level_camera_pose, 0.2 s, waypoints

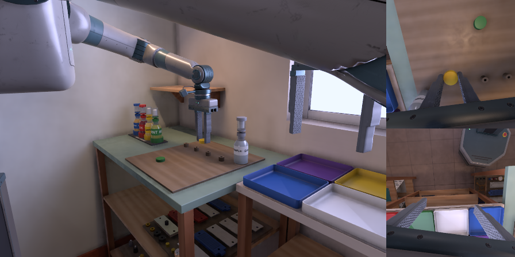R 243 122 440, 0 100 0, -43 0 90, 128. L 35 272 965, 0 100 0, -61 0 79, 38. Base. Camera 374, -1 23 97, 100 3 0
R561531360500600500457500590128 L509568491500600500439500579038 B500500500

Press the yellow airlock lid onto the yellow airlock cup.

L499560504500600499439500579035 B500500499
